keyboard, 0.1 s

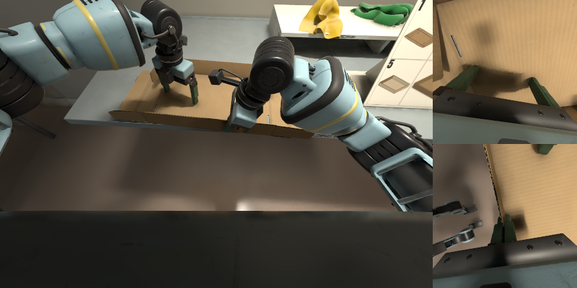R 34 362 266, -30 95 8, 13 -4 99, 2. L -123 372 411, 0 100 0, 87 0 -50, 110. Base. Head 0 60. Camera 387, 0 87 50, 100 0 0

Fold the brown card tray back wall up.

R> r1 w1 l1 x2
